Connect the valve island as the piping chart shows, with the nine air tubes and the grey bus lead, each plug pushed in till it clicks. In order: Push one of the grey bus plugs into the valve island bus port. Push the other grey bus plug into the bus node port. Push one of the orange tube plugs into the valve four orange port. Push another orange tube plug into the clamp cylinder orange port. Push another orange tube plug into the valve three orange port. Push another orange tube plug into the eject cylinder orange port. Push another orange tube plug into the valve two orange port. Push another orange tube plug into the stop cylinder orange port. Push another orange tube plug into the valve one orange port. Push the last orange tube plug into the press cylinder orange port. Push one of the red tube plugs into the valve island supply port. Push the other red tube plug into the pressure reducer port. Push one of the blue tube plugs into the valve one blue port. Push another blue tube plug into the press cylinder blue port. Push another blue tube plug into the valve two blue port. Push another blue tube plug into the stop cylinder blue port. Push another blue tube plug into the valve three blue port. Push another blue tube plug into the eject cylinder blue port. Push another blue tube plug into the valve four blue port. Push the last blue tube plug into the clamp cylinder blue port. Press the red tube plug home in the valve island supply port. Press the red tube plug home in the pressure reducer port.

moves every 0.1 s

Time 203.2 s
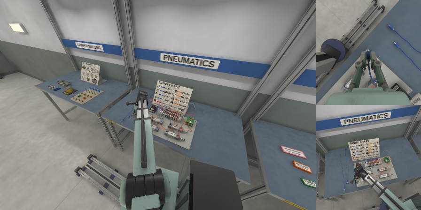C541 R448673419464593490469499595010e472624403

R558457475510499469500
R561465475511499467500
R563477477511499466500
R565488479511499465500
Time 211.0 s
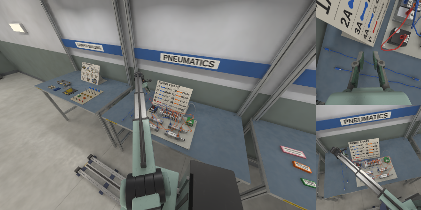C541 R474672516548588495492499400024e451623493

R505523545502465486500
R507524545504465486500
R508526545505465486500
R508526545506465487500
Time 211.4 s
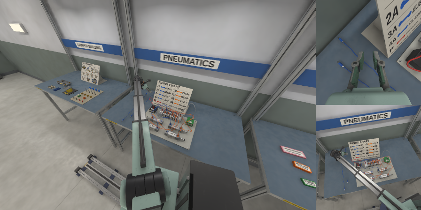C541 R476680532559578520533499406024e447635495

R508527544508465487500
R509526543509465488500
R509526540510466490500
R508523537510468492500
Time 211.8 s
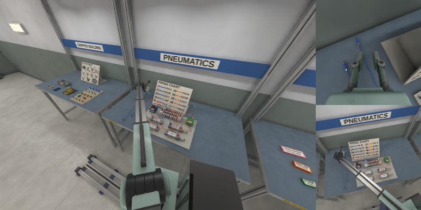C541 R479689547555567550568499426024e452649493

R506520530509473494500
R505515523508480496500
R504510514505487498500
R503505507503493499500
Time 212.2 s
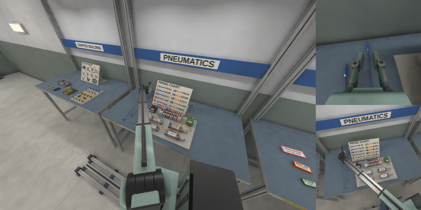C541 R481695556544558568585499447024e460659492

hold
hold
hold
R506510511500499501500
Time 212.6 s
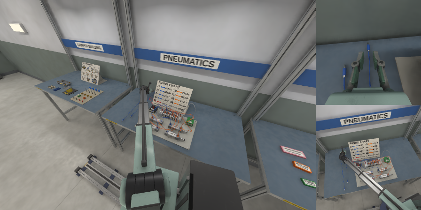C541 R481696556542557570586500449024e461659491

R512519522499498501500
R517527530499497501500
R517528529
R513525522500498500500
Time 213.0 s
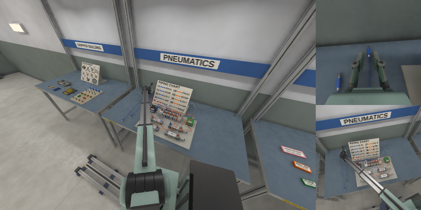C541 R486703565540558571587500451024e466666499

R508521515501499499500
R505514508
R502507503
hold
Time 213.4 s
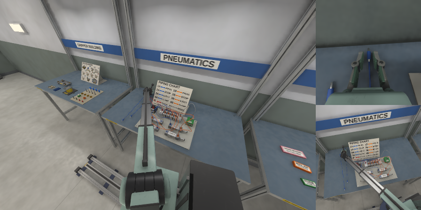C541 R488708569539557572588500452024e468671503

hold
R501503501500500500490
R501503501500500500490
R501503501500500500490
R501503501500500500478
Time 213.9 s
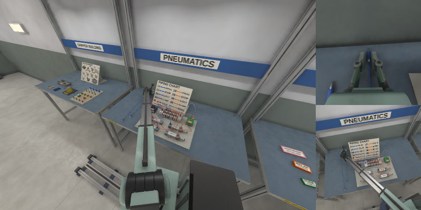C541 R488708569539557572588500452014e468671503

R501503501
hold
hold
hold
